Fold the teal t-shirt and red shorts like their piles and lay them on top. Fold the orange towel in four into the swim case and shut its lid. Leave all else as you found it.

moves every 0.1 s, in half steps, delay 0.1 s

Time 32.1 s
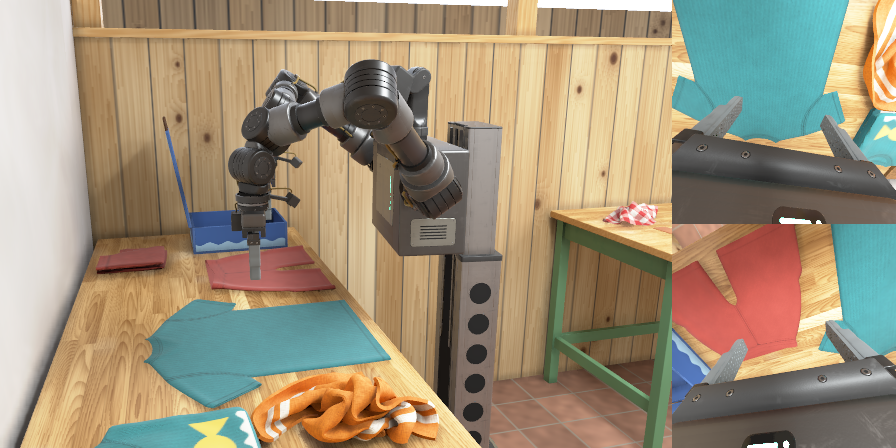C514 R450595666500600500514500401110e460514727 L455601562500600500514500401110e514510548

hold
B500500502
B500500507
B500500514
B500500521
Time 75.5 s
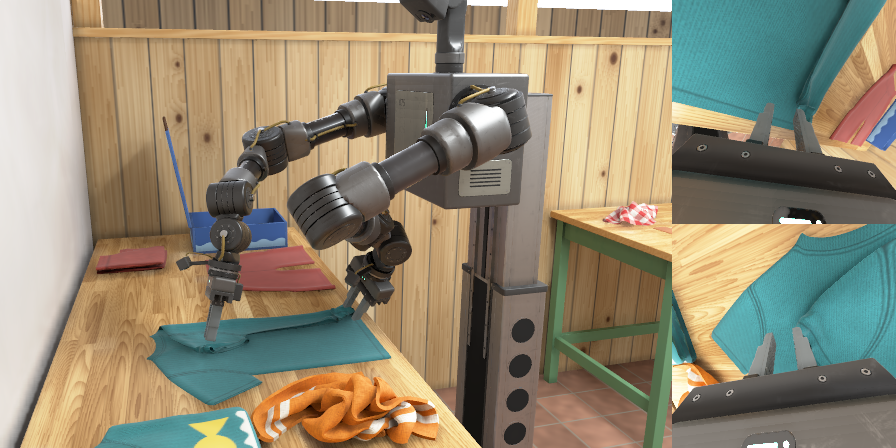C514 R432634551481593468472526592025e454546630 L506632585463586536451449571026e490553508

L499498496
hold
hold
hold
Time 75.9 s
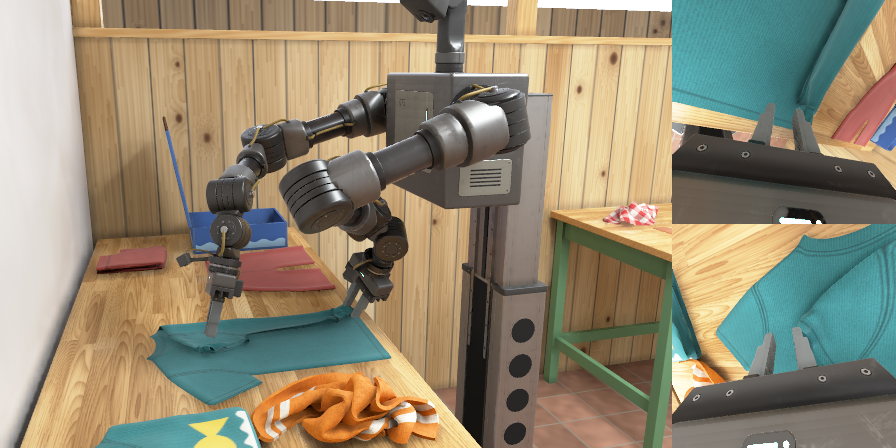C514 R432633551482593468471526592025e454545630 L506631584464586535452451572026e489551510

hold
hold
hold
R505496511501496502500 L500498488496502498500
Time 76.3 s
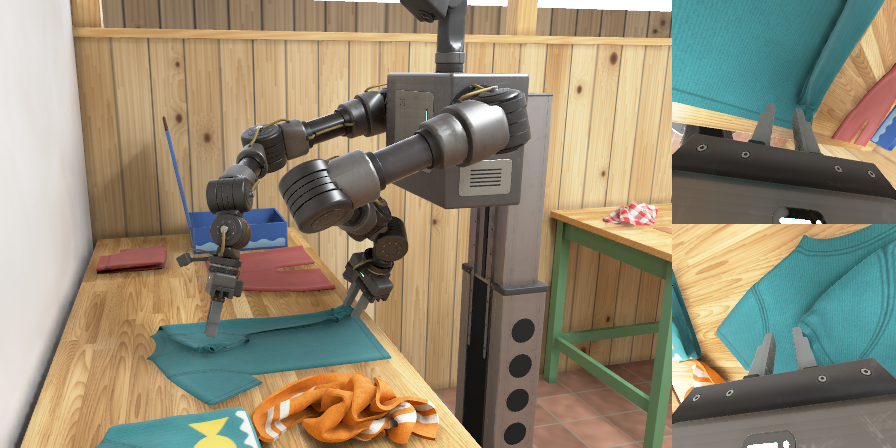C514 R432633551482593468471526592025e454545630 L506632584464587535452451572026e489551510

R508492523504492502500e488484518 L498494475493504497504
R509490532504490502500 L497490466493504497500
R510492534506488501500 L497490459493504497500
R513490534506488501500 L496490454492506496500
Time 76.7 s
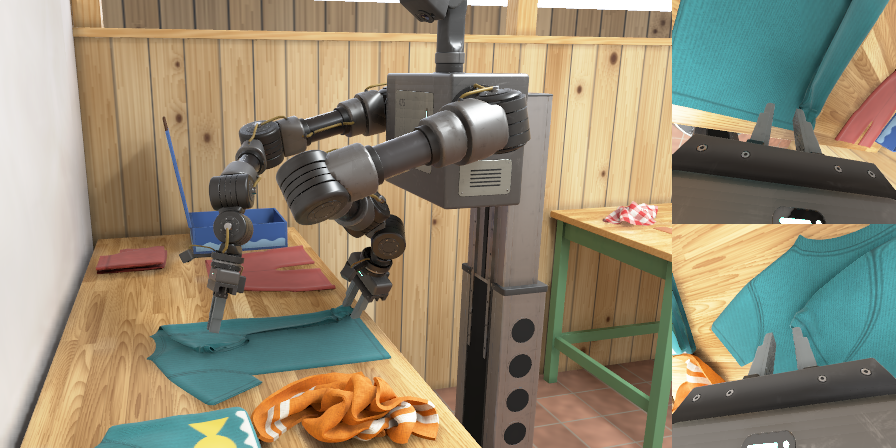C514 R434631556482593469466524591025e451542635 L505630579467588533453454575030e489545506

R514490539506488501500 L494490451492506496500
R516490547506488501500 L490490449492504496500
R517490548506486501500 L486490447492504496500
R520490549506486501500 L484490443492506496500
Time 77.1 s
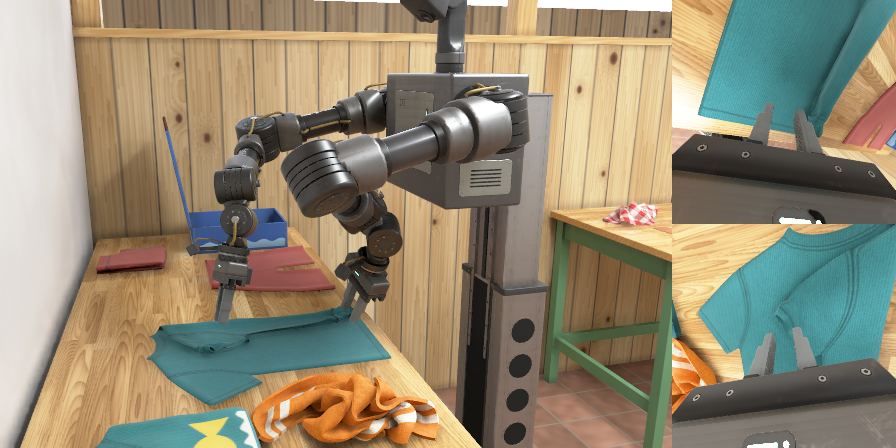C514 R437629564483594471457520588025e448539642 L504628568470591529454460579030e493539495

R524492551506486501503 L482490440492506496500
R525492553507486500500 L478490438492504496500e544478435
R526492555508486502496 L474492438492504496505e548484435
R528494553506486501500 L468494440492506496500e542476444
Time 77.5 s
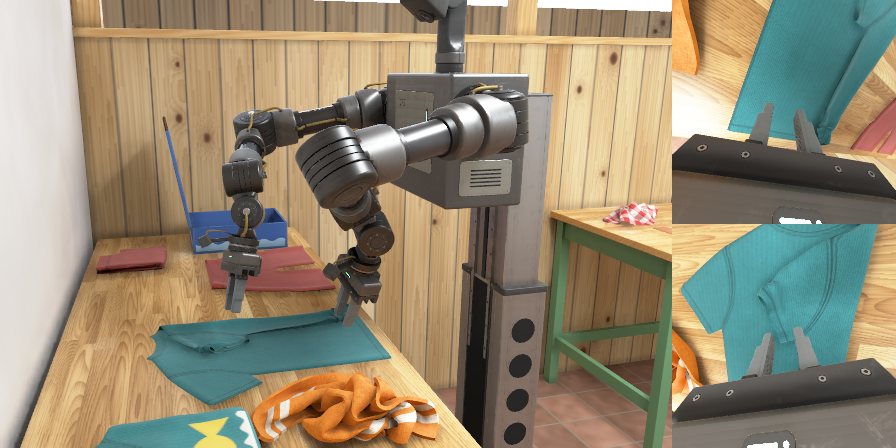C514 R442627575485595473448515584028e445537651 L500626556475594525456466583030e502534481

R531496554506486501495 L460496440492506496500
R533498557506486501500 L455500443491506494500
R535500556506486501500 L450502446491506494500
R535502556507486500500 L447502449492506496500
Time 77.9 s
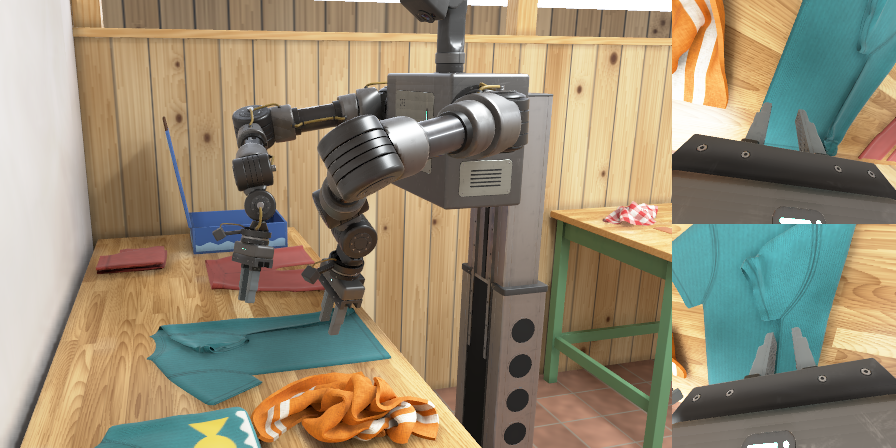C514 R448627587486596476440511579023e444535659 L491626544479596520459473587035e508528474

R535502556507486500500e496490531 L445502452494504494500
R536504555506486501503e498494533 L443504454492504496500
R538506554504486499500e499496532 L443504456492506496500
R538508554504486499500e500498529 L440506460491506494500
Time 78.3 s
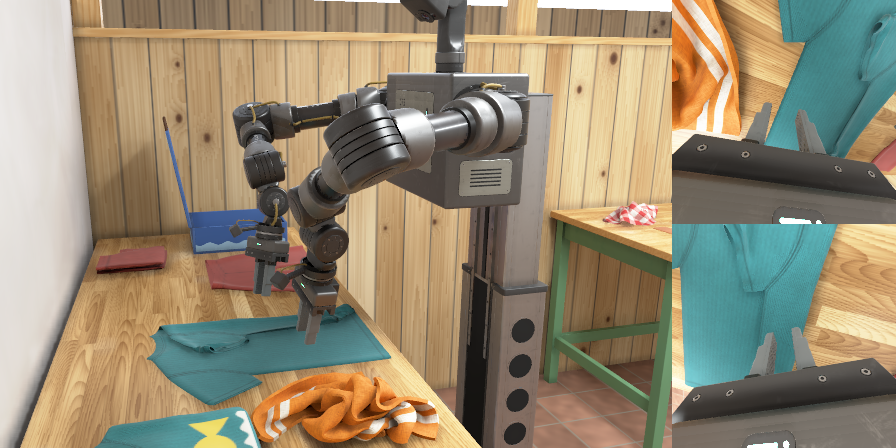C514 R455627597488597478433508574023e443534664 L481626535483597517461478589035e508525473

R537508552506486501495e500502526 L439508461491506494505
R541508547507484500500 L438510464492506496500
R542510542506486498500 L439510469494506494503
R546512534504486499500 L442512474494506494500
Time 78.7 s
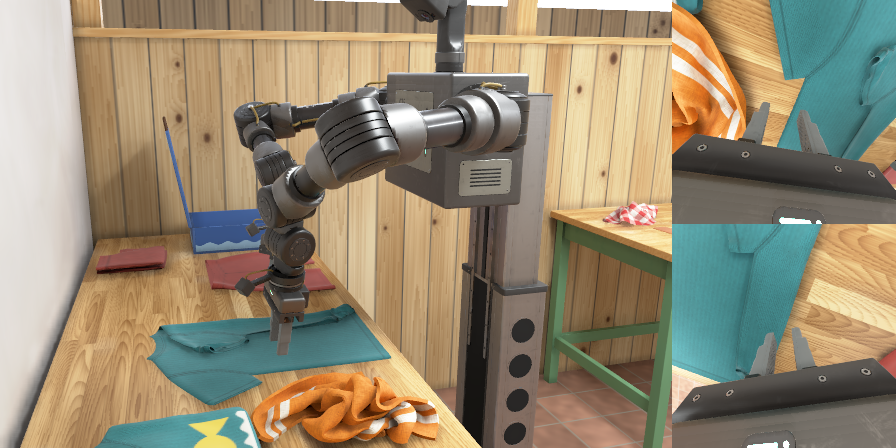C514 R463629608490598481425505566021e443534670 L468628526488599512464485592040e505524476

R548514529506486501500 L441514476492506496500
R548516521506486501500 L446520480492506496500
R548518514504486499500 L450526482492504496500e463512546
R544520509504486499500 L456532484492504496500
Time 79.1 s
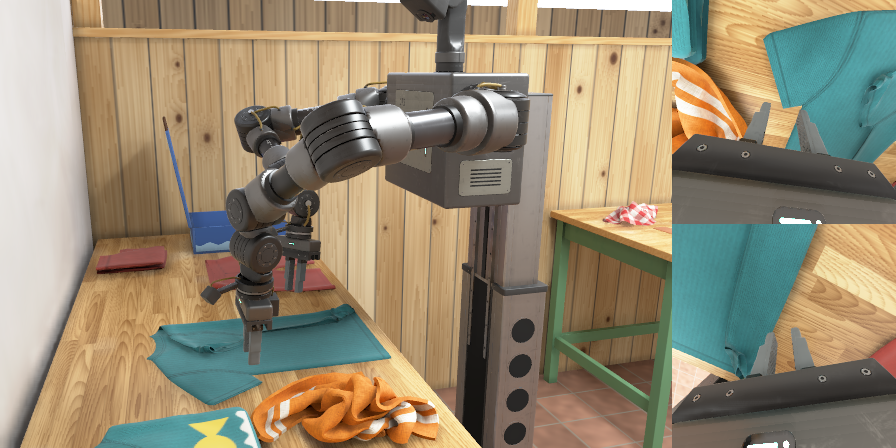C514 R473631614491598483419503558021e444538670 L456631521493599508468490594038e499525483

R539524508504488499503 L460532486494506494505
R535524506504488499500 L466532489494506494500
R531522504504488499500 L470528491493506497500
R529518500504488499496 L474526493493504497500e484536534
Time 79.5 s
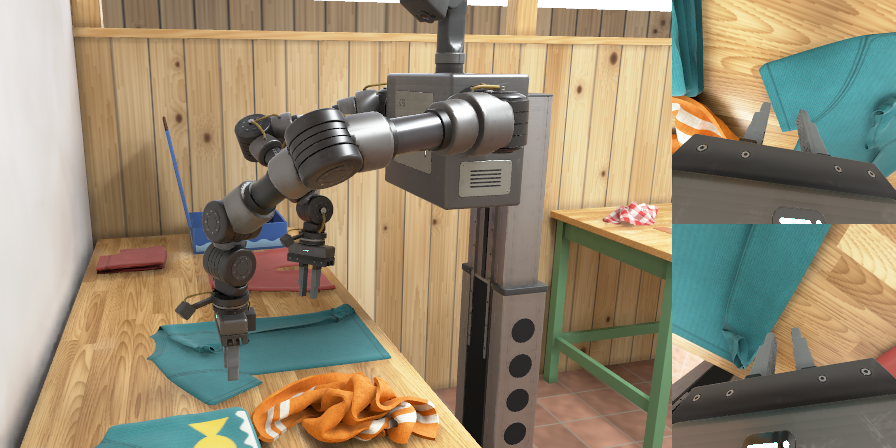C514 R482637616493599486413501550024e445544664 L447639518498600503472496596043e491531495

R525516498504488499500 L478522493495504496497
R525516491 L488514496
R526516485500496500506
R528514484
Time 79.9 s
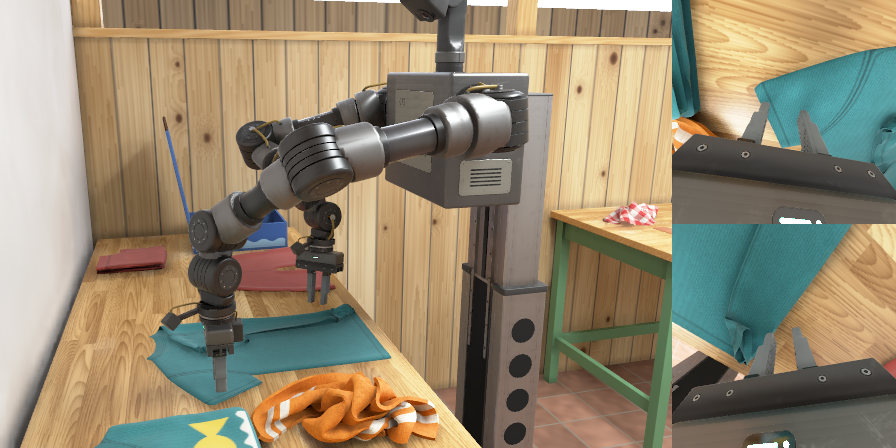C514 R486640615494599488410500544024e446547660 L443642517500600501474499597040e489535500

R531512485
R530508483
R530506480498498501500
R530506480e511506452
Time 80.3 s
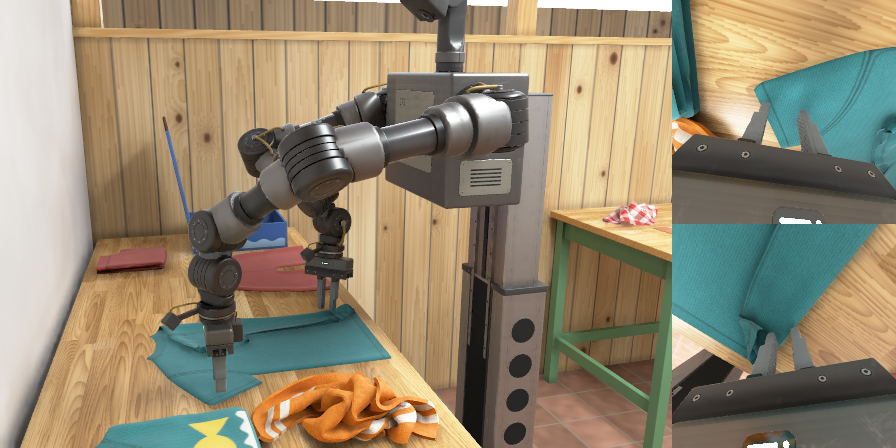C514 R493643611494599487410500543020e449552651 L443642517500600500474500597040e489535500

R531504482e513506451
R528502481 L502500499
R530502480
R528502481498498501500 L500500500
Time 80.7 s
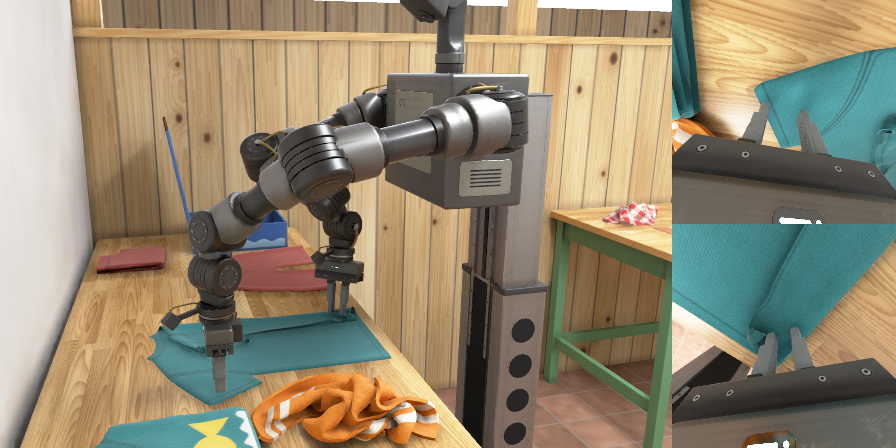C514 R499644607494599486409500542020e452554641 L443642517500600500474500596040e489535499

R528502481
R530502483
R532502484501498502500
R532502484
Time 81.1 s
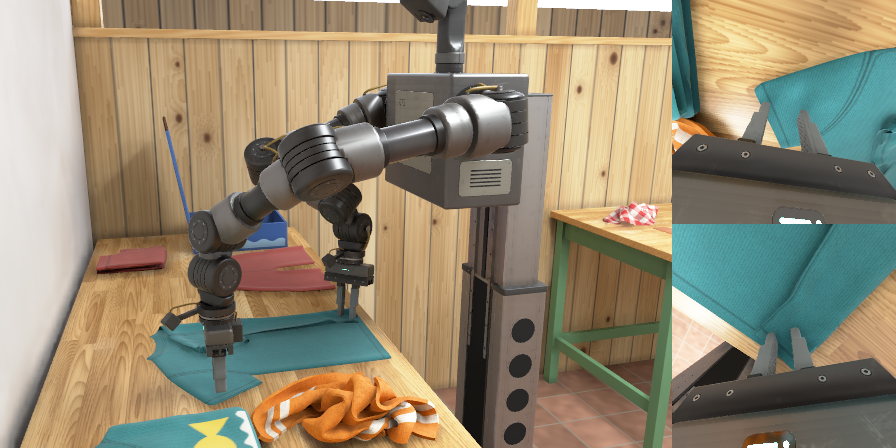C514 R505644603494599486409500541020e456556632 L443642517500600500474500597040e489535499

R531502482
R530502480498500501500
R529500479498498501500
R525498476
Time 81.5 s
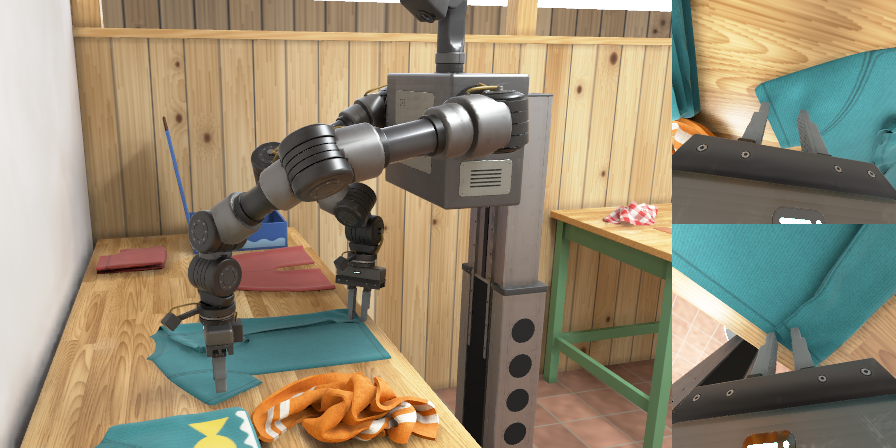C514 R512644599493599485409499541020e461557623 L443642517500600500474500596040e489535499

R518494473
R515488471e514474460
R512482471498498501500e513458453
R510478475e511460459
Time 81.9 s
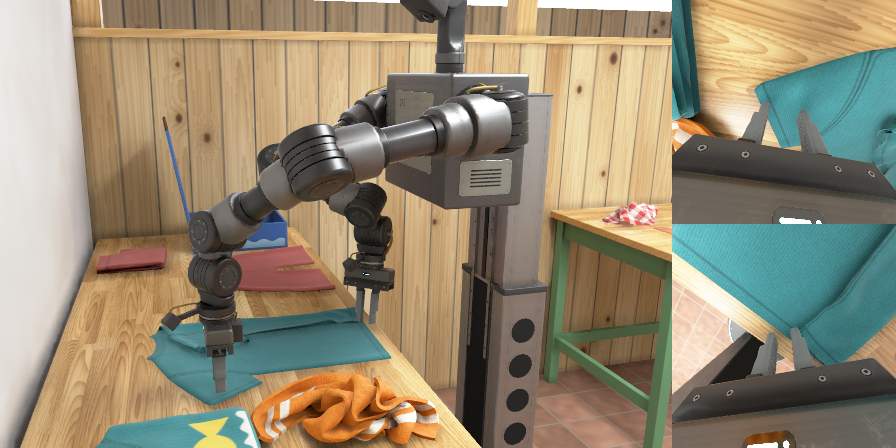C514 R516643594493599485408499540020e465553615 L443642517500600500474500596040e489535499

R509478477
R506484487
hold
hold
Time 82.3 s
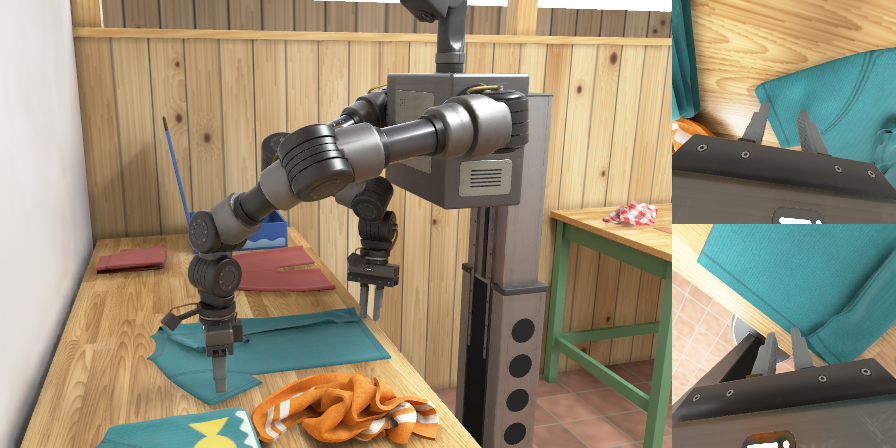C514 R517639590492598484408499539020e466549611 L443642517500600500474500597040e489535499

R500500500
hold
R501498494
R501496487497498499500 L500502500
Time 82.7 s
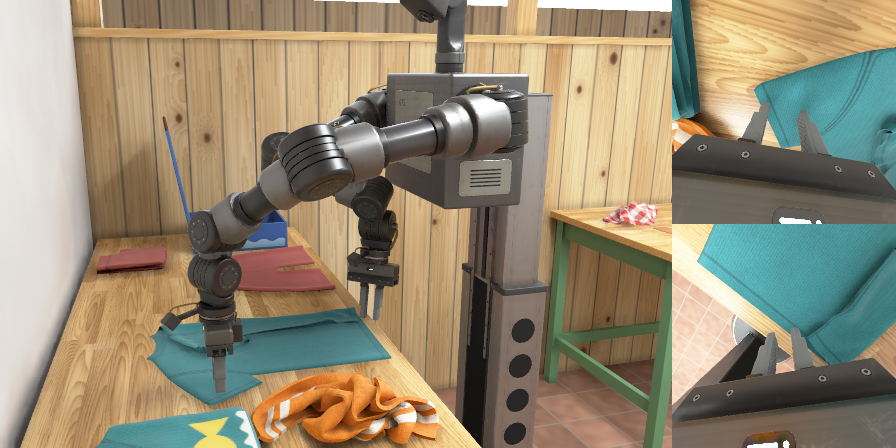C514 R517639590492598484408499539020e466549611 L443642517500600500474500596040e489535499

R502496477496496501505
R501494473496496501500 L500504500
R504494469498496501503
R503494465497496502500 L500504500
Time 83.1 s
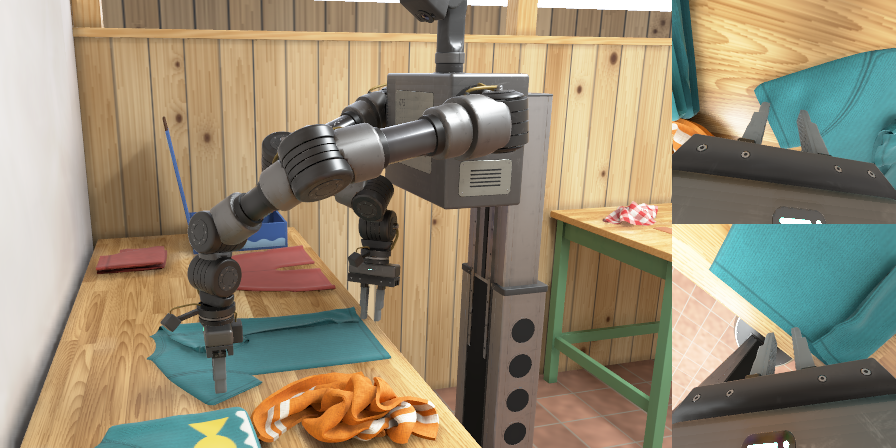C514 R517638585493598482407500537025e467548609 L443643517500600500474500596040e489536500

R504496459496496501500 L500504500
R503496457496496501500 L500504500
R502496456496496501504 L500504500
R502498456496496501500 L500506500
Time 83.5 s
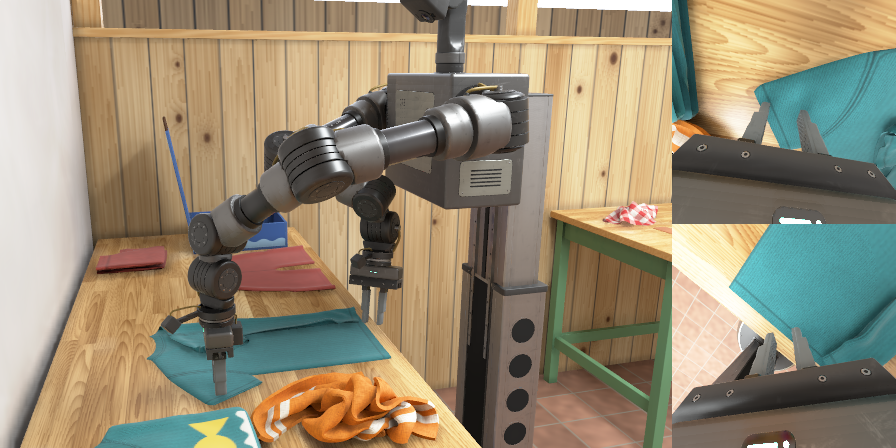C514 R518637577493598479406500534023e469548607 L443644517500600500474500596040e489536500

R501500454496496501500 L500506500
R501502454497496502500 L500506500
R504504455495496503503 L498506501
R505506456494496502500e512526500 L498506501
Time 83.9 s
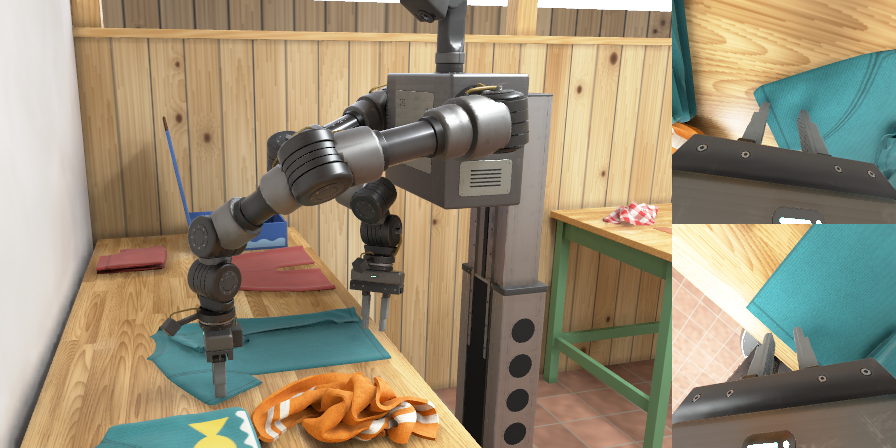C514 R518637567492597477405500531030e472548604 L443645517500600500474500596040e489537500

R501510458496496501500e507534507 L500504500
R499516465496496501500 L500504500
R499522472496496501503e509528506 L500504500
R499526484496496501500e505538516 L500506500
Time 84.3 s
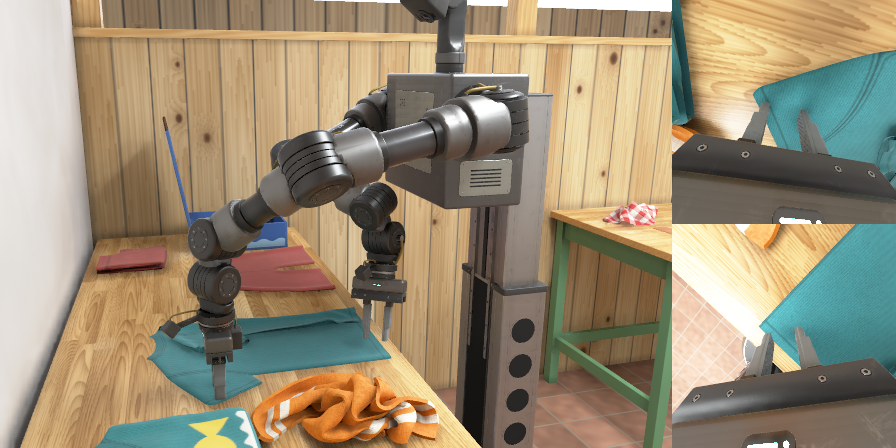C514 R519640559492596473404500528033e473554605 L443646517500600500474500596040e489538501

R500528493496496501500e504546524
R501526497496496501500e504542524 L500508500
R499520498497498502500e504530517
Re501516509
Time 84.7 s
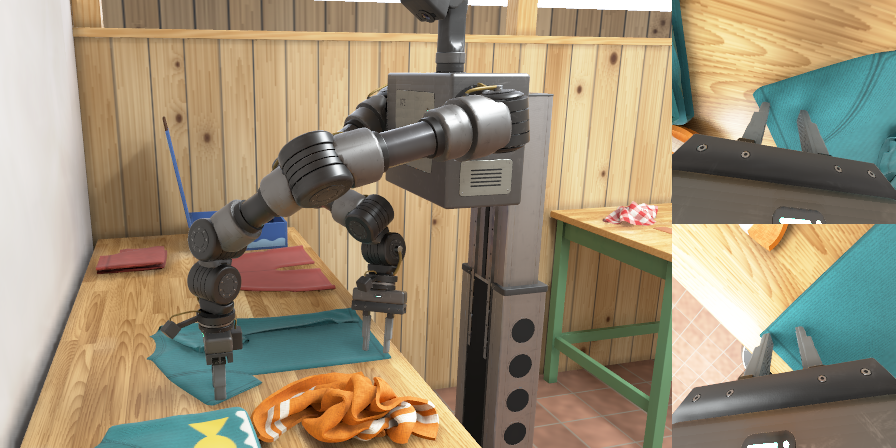C514 R519646557492595471403500526033e474562610 L443646517500600500474500596040e489538501

R497504499500500500495 L500508500500500500494
hold
hold
L500508500502500499497
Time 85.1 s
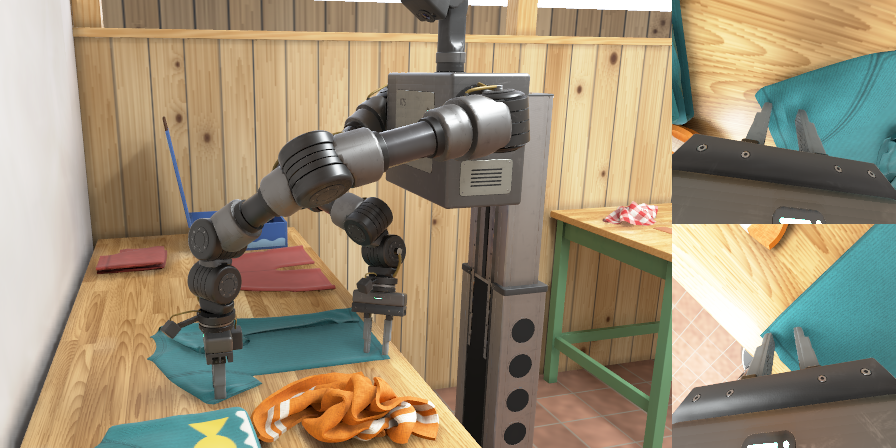C514 R519646557492595470403500526029e474563610 L443646517500600500474500596034e489538501

R496504501500500500494 L500508500502500499492
L499508503500500500500
R494504502500500500494 L499508506500500500493
R489504502 L498508508
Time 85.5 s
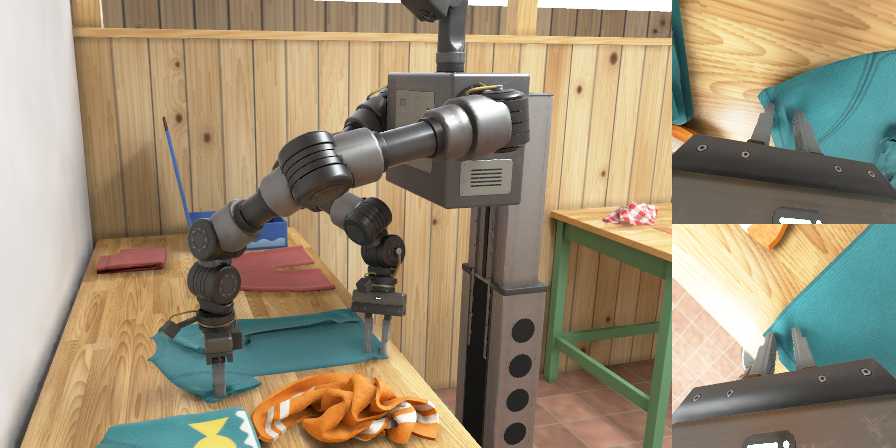C514 R519646557492595470403500526018e474563611 L443646517500600500474500597021e489538502

R489504502501500502494 L497508507500500500493
R489504502 L497508509
R491504504500500500496 L497508509502500499495
R489504505 L497508509
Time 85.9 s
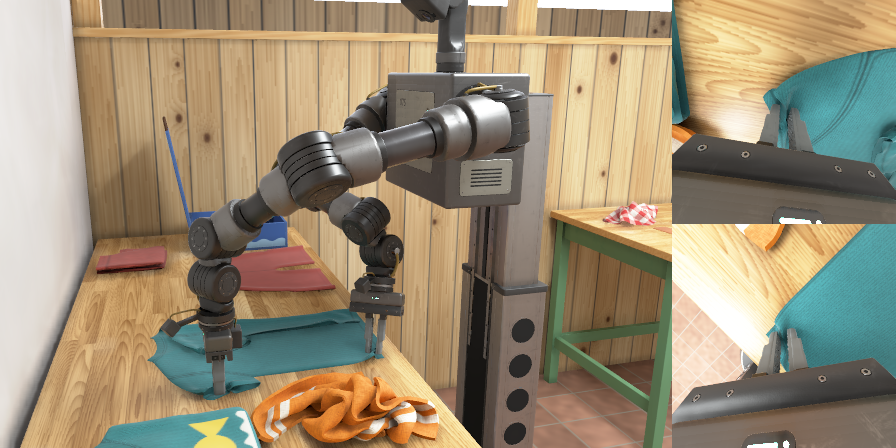C514 R517646557492595470403500526007e473562612 L442646519500600499474500597009e488539503

R491504504500500500495 L497508509500500500495
R489504502 L498508511
R491504501 L497508509
R491504501 L498508508
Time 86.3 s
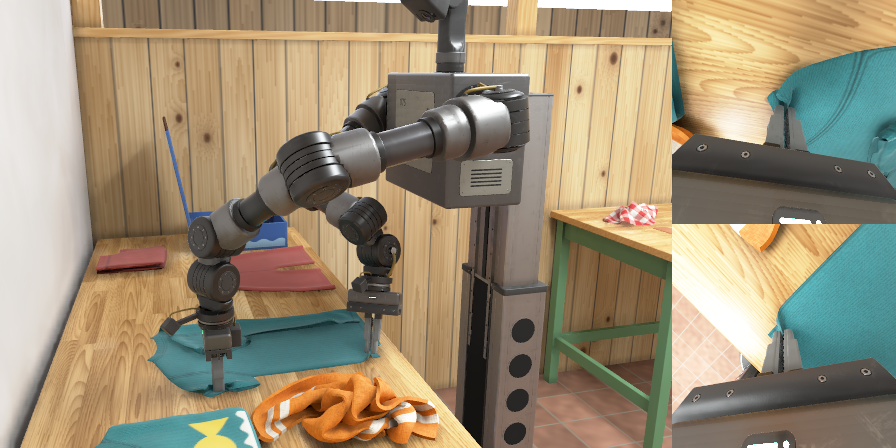C514 R516645558492595469403500525003e472562613 L442646520500600499474501597004e488539504

R492504503 L497508507
hold
L499508503
L501508502
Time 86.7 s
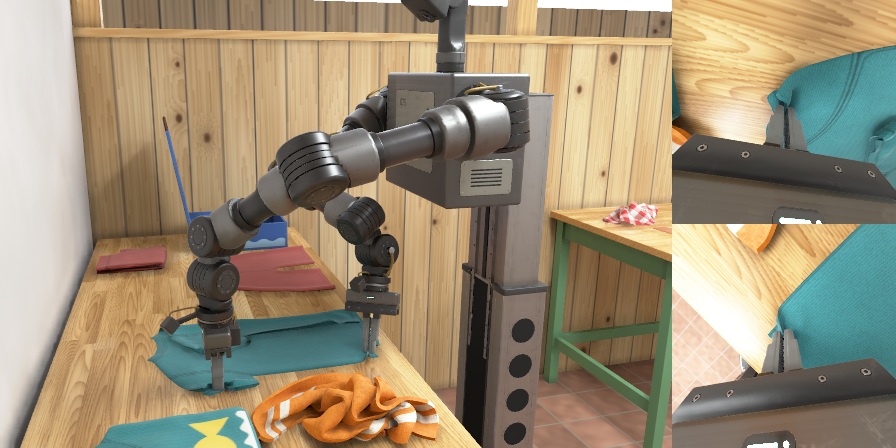C514 R515645558492595469403500526003e471562613 L441646521500600499474501596004e488539505

hold
hold
R497502502501510497500 L501500504501500502500
R495500503501518494500 L499492510
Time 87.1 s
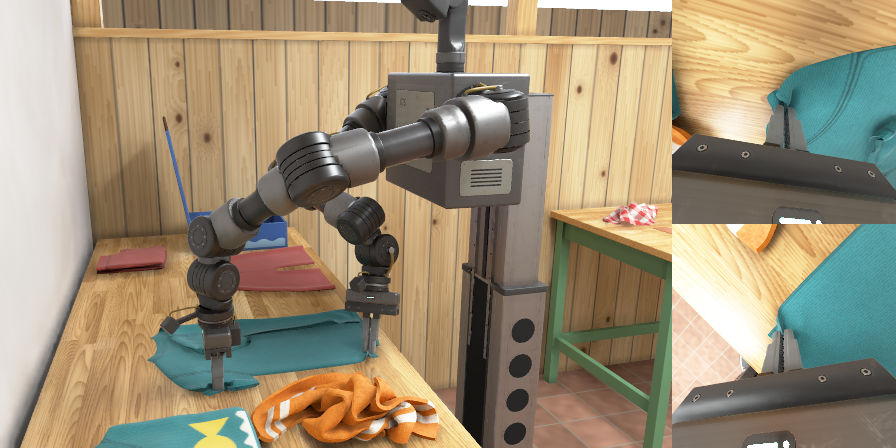C514 R515645558492595470404501528003e471562613 L442646522499600499474500597004e488539504

R496496505500522493500 L496482512502500503500
R497494507498524494500 L495476515501500504500
R499490506498526494500 L497472517501500504500
R499490506498526494500 L496470519501500504500
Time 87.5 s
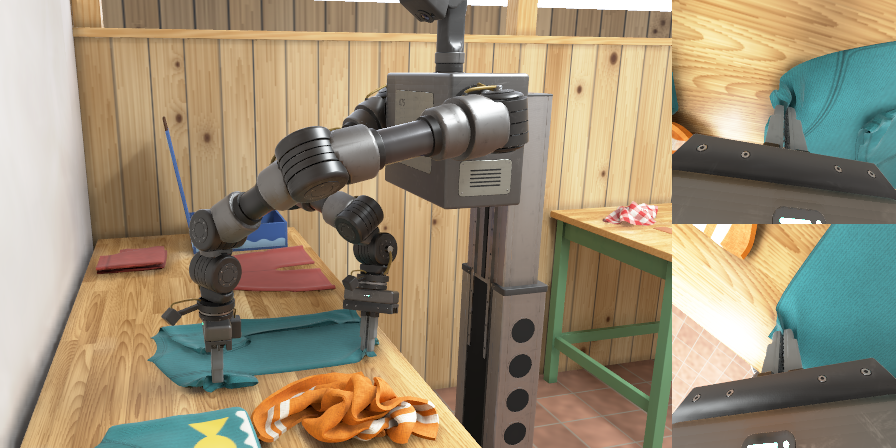C514 R514644559492595470410506544003e471563614 L441642525496600500474499597004e488535503

R498490508498526494500 L494470520501500504500
R498490508498526494500 L493472526
R498490508497526492500 L491472530501500504500
R498492511497526492500e493486497 L490472533501500504500
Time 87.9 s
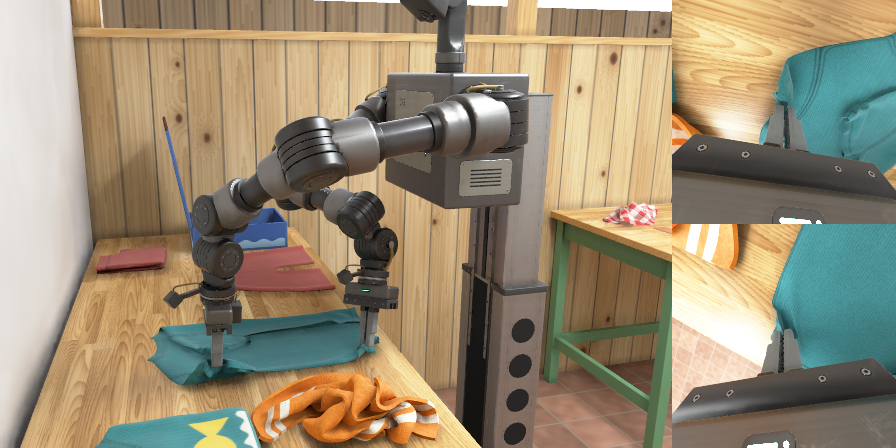C514 R514642561491595471420511559003e471564615 L439636530493600501474498596004e487531503

R497492514497528492500e492474491 L491472534501500504500
R496490512498528494500e493478493 L491474537501500504500
R496490512498526494500e494480494 L489474538501500504500
R496490512497526492500e491476494 L489476541501500504500
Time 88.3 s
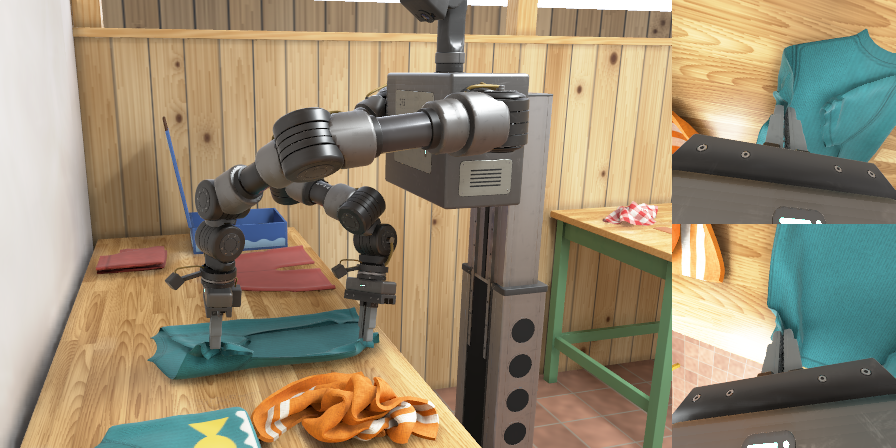C514 R513640563490595471434516574003e469560614 L437630537490599501474496596004e486528505

R495492515497528492500e492484498 L488478544501500504500
R495492515499528491500e495492503 L489482548501500504500
R495494515499528491500e494488502 L489486548499500506500
R495498515497528492500e493480497 L489494548499500506500
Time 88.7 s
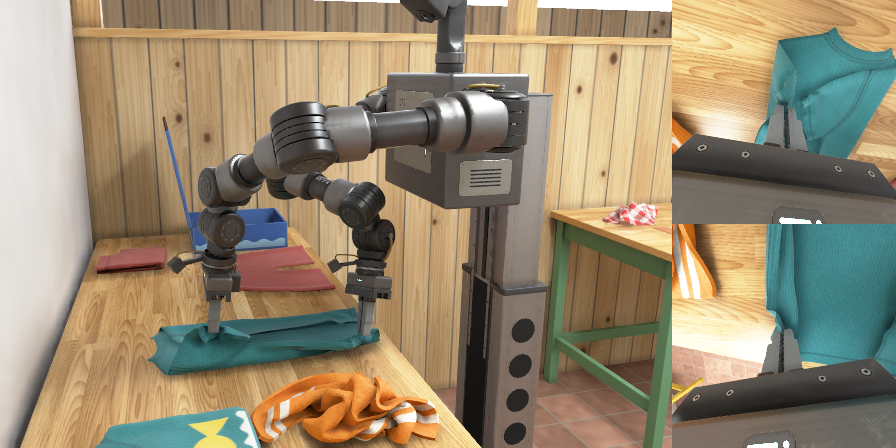C514 R512639566490595471451521585003e467556614 L435626547487599501474496596004e484526511

R495500515498528494500e494488499 L487502547501500504500
R495502515498528494500e494500506 L487508547502502506500
R498504516497526492500e495508511 L486512545
R495504515497526492500 L487516542501500504500
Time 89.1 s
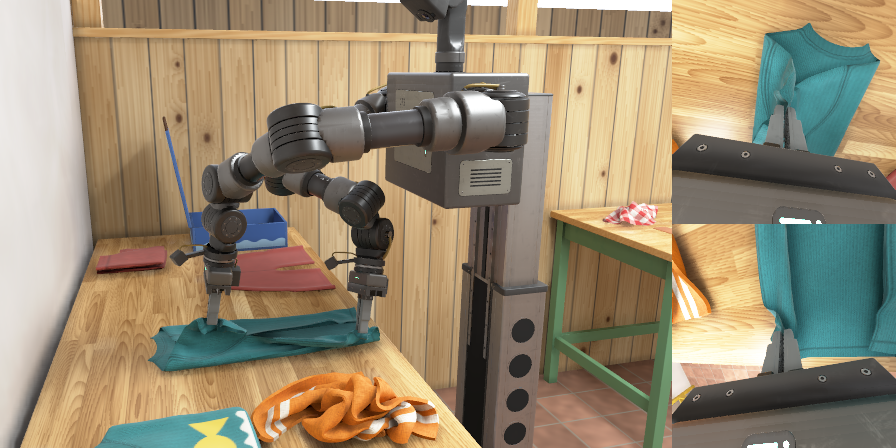C514 R511639569489595471470524592003e466556615 L432627556483599501475494597004e481528518

R495504515497528492500 L489518541501500504500
R497504514496528493500 L490520540502500506500
R498504511497526495500e496496501 L491520537502500506500
R496506512498526494500e497484495 L493520533501500504500
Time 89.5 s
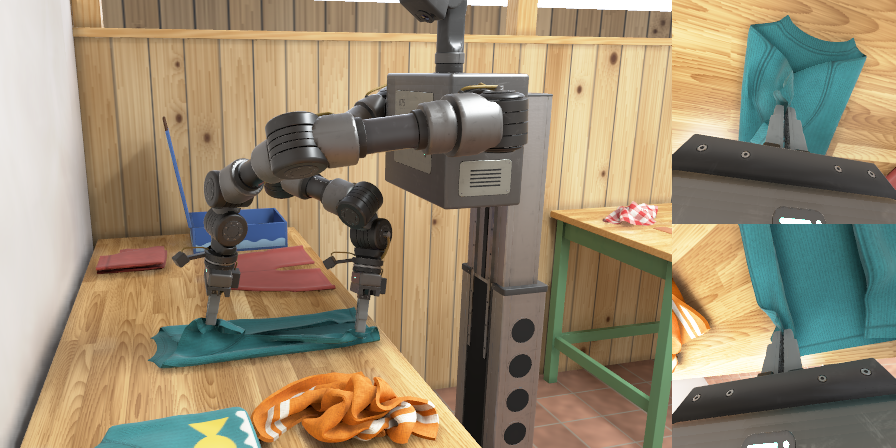C514 R510640572488595471490528596003e465557617 L430631565480598502475493596004e480532524

R495506511498526494500e494490499 L493520529499500506500
R497506509497524492500e497502507 L494524528499500506500
R499506510497524492500 L494524523501500504500
R498506508497524492500 L494522520501500504500
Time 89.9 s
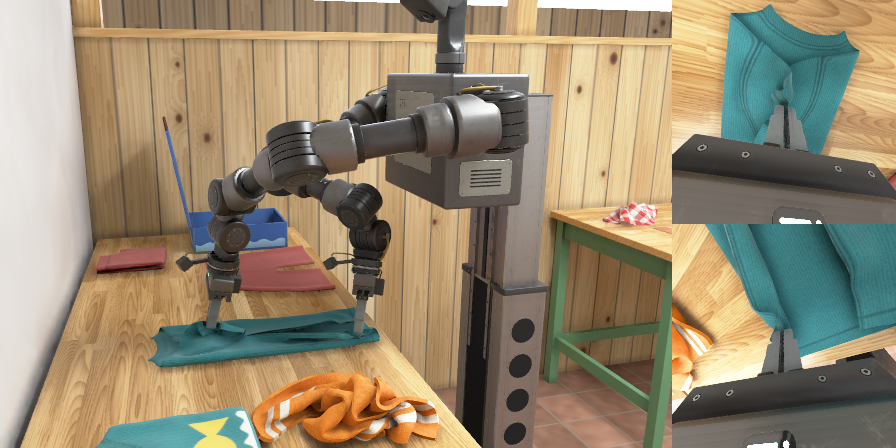C514 R510641574488595472509529595003e465556617 L428636570477597502475492596004e480536530

R497506507497524495500 L497520517501500504500
R498506504497520495500 L499518513501500504500
R499504503498514497500 L498510508
hold
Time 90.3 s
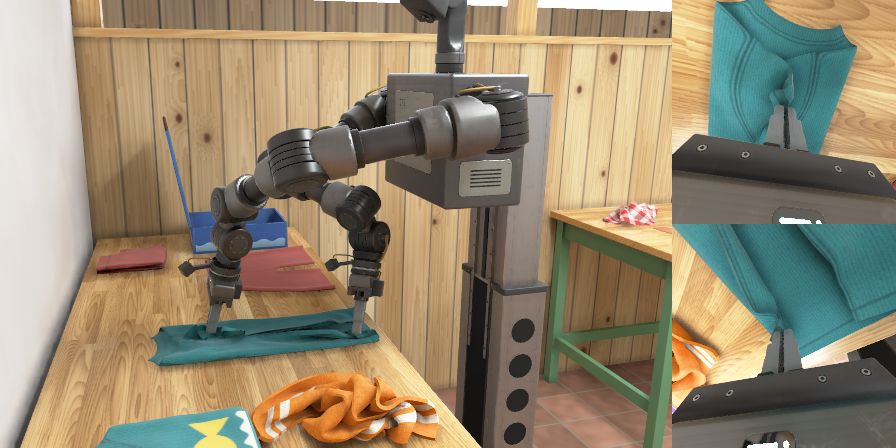C514 R509642575487595472523531592003e464558619 L428639573474597502475491596004e480539532

hold
hold
R502500499503500498515 L500500500500500500514
R501498497508502495512 L500500500500500500509
R497498495511504495500 L500502500
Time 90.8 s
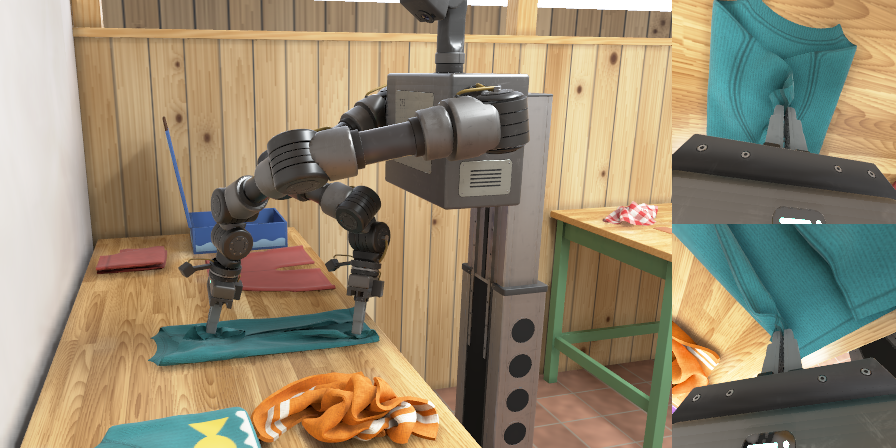C514 R509642575488596473525529593003e465558619 L428640573474597502475491596012e480540533

R497498492511506495521 L500502500500500500503
R498500494512506492500e503484486
R498500494512506492527 L500500500500500500510
R498498494510504493500
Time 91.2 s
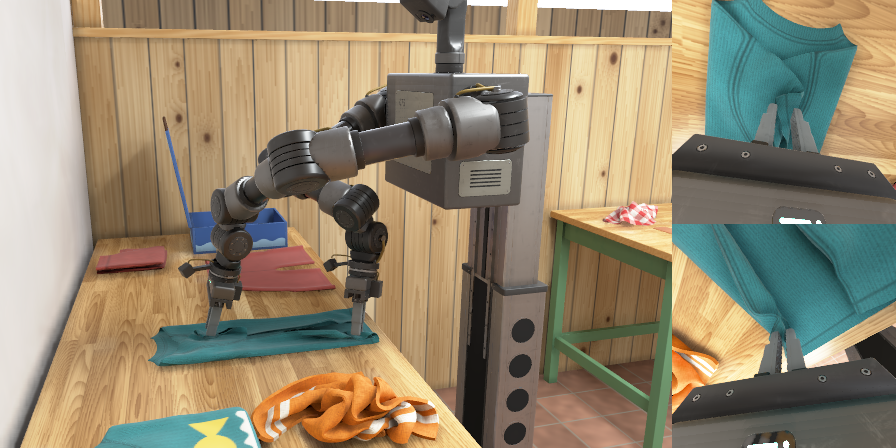C514 R509642574491598482529520594023e465555616 L428640573474597502475491596026e480540533

R501498497508504495500 L501502502
R502502506505504497497 L498502508501500502500
R507506517 L495502518503500501500
R509508525503502501496e501504502 L492500524504500502500
